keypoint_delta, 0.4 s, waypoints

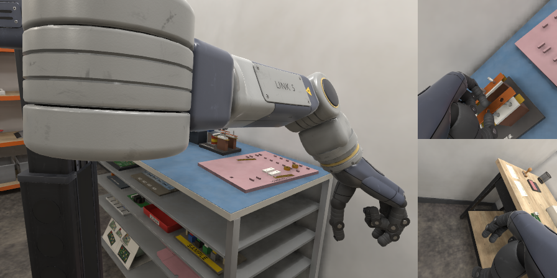R 253 253 412, 1 100 0, 100 -1 -3, 49, tips 15 14 125, 24 79 126, 6 78 125, -10 40 66, -21 40 60. L 73 318 1406, -4 100 1, -84 -3 -55, 3, tips 17 -33 107, 18 -59 108, 6 -45 63, -10 -43 56, -22 -41 51. Base. Camera 428, 1 25 97, 100 -4 0

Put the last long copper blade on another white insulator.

R501500500494500501503500499t500500500m500499500r500500500l500500499 L505504504492497495485499489t501490495i502509495m500500500r500500500l501500501 B500500500
